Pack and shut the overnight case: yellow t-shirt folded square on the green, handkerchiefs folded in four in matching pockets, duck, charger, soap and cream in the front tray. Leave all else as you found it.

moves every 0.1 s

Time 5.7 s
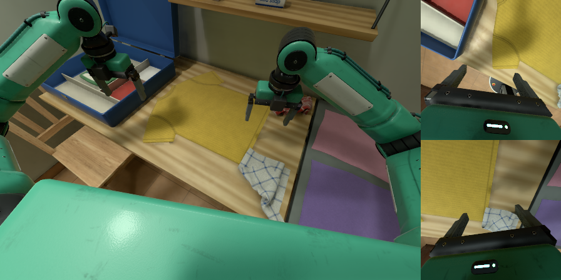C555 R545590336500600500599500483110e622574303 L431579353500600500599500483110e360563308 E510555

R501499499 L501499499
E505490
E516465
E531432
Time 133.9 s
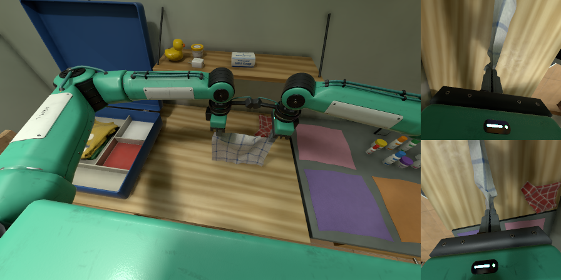C551 R555606342501600508515492598002e637550293 L507607350502600507485508401002e414555343 E509552

R480482519503500500500 L475482519503500500500
R482482519503500500500 L478482518504499500500
R484486516503500499500 L480486516503499500500
R486486514504500499500 L483486515503500499500
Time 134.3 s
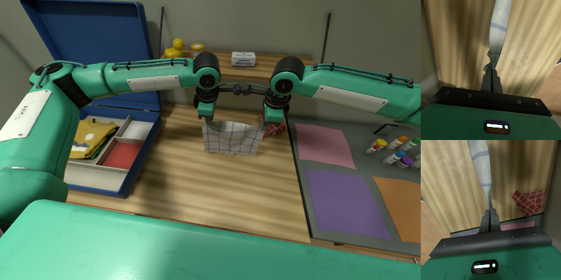C551 R549601349502599511515489598002e630548300 L498601357502599511485511402002e405552340 E509552

R488488511504500500500 L485488512503500499500
R493493506502500500500 L491493506
hold
hold
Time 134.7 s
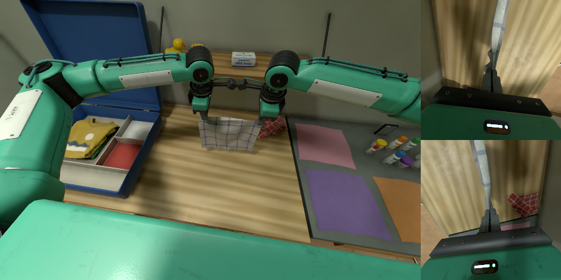C551 R545598353502599514515486598002e627546303 L494598360503599514485514402002e401551338 E509552

hold
hold
L499499499
hold
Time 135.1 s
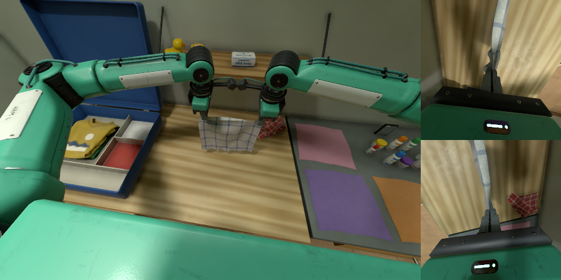C551 R545598353502599514515486598002e627546303 L494598360503599514485514402002e401551338 E509552

hold
hold
hold
hold
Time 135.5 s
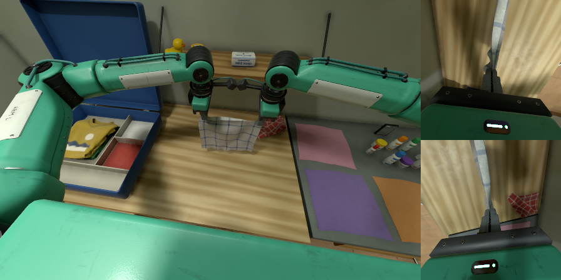C551 R545598353502599514515486598002e627546303 L494598360503599514485514402002e401551338 E509552

hold
hold
hold
hold
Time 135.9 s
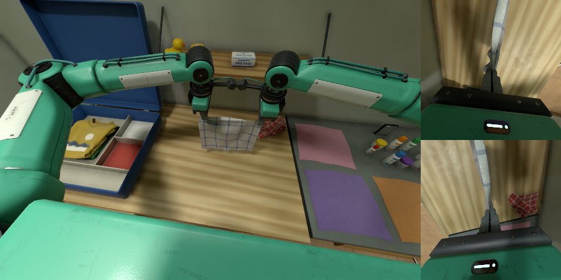C551 R545598353502599514515486598002e627546303 L494598360503599514485514402002e401551338 E509552

hold
hold
hold
hold
hold
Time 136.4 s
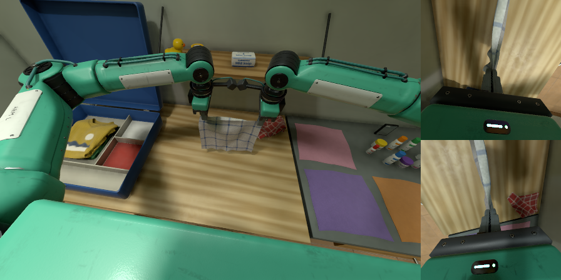C551 R545598353502599514515486598002e627546303 L494598360503599514485514402002e401551338 E509552

hold
hold
hold
R500509500499500500500 L499509501
R500519501498500500500 L499519502499500500500
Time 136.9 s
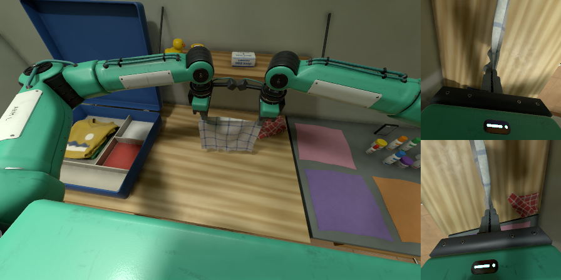C551 R545599353502599513515487598002e627547303 L494600361503599514485514402002e401552339 E509552

R500524502498500500500 L499524502498500501500
R500522501498500500500 L499523501498500501500
R500520495 L498521496498500500500
R499519489499500501500 L497520490498500500500e497510498
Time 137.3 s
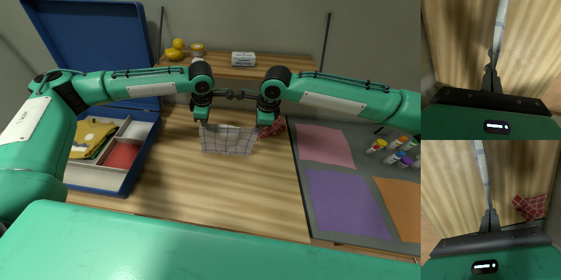C551 R545609353502599510515490598002e626552303 L494610361502599510485510402002e401557338 E509552

R498517483498500501500 L496518484498500500500e497507498
R498517480 L496517480
R498517480499500500500 L496516480499500500500
R498516481498500500500e502505498 L497515480498500501500
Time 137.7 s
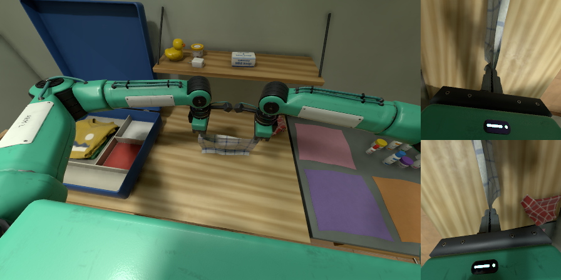C551 R544617347501600508515492598002e628557302 L493617355502600508485508401002e399561337 E509552

R498515480e502504498 L497515481
R498514480499500500500e501507498 L497514482
R498514480e502510497 L497514480499500500500
R498514479499500500500 L497514479
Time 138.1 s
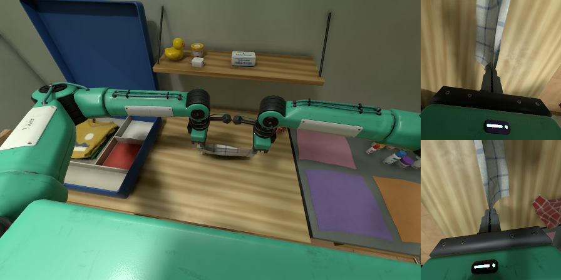C551 R543624337500600506515494599002e629559301 L491624346502600506485506401002e398564336 E509552

R497514479 L496514479499500500500
R497513480499500500500 L496514479
R497514480498500500500 L496515479499500501500
R497514481 L497515479
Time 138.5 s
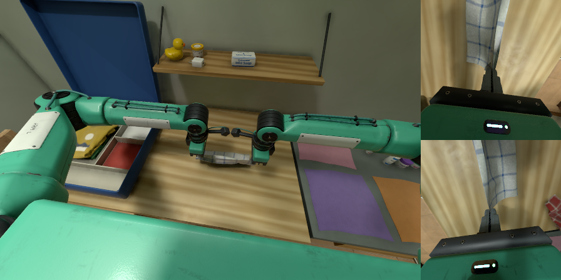C551 R542629330500600505515495599002e630563300 L490630338502600505485505401002e397569335 E509552

R497514480499500500500 L497514479499500500500
R498514480499500500500 L497513478498500500500
R498515479498500500500 L496514478
R497516479 L496514478498501501500
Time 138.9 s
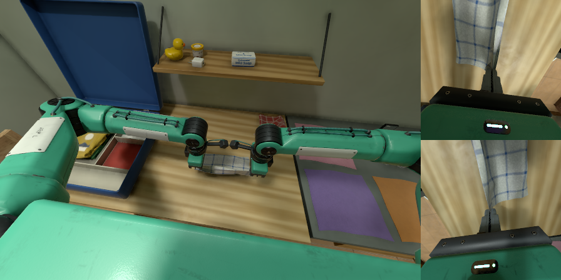C551 R541637321500600502515498599002e630568298 L489637328501600503485503401002e396573333 E509552

R497515482498500500500 L497512480e500505499
R498513485 L498510483499500500500
R499507491 L499506490499500500500
hold
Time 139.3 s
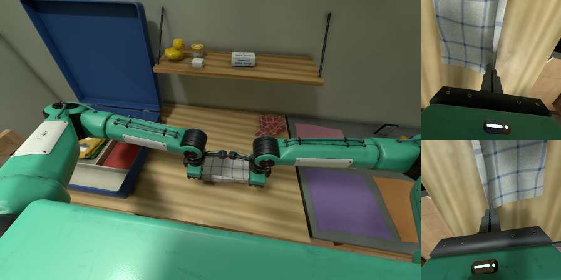C551 R540643315500600501515499599002e630572298 L488642322501600501485501401002e396576333 E509552

hold
hold
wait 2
R501499500
hold
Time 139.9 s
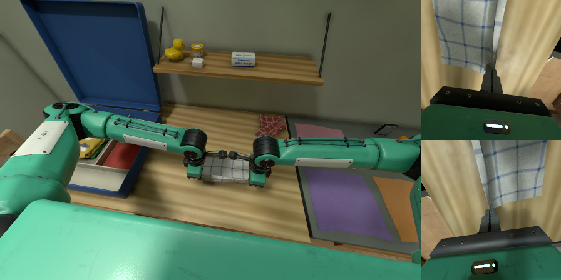C551 R540643315500600501515499599002e630572298 L488642322501600500485500401002e396576333 E509552

hold
L499499499
hold
R500499500 L499499500
R501498504 L499498505
R501496510 L499497510
R501496513 L499496513
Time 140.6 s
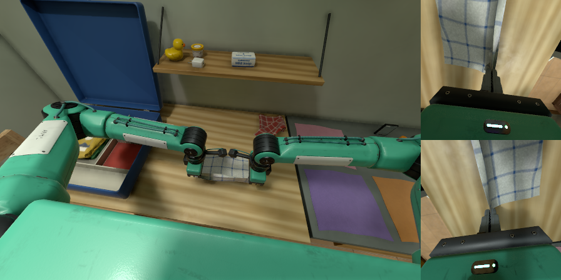C551 R540642317500600501515499599002e629571298 L488642324501600500485500401002e396575333 E509552

R501496514 L500496514
R501497514e498494504 L500497514
R500499513 L500499514
R500502513 L500502514
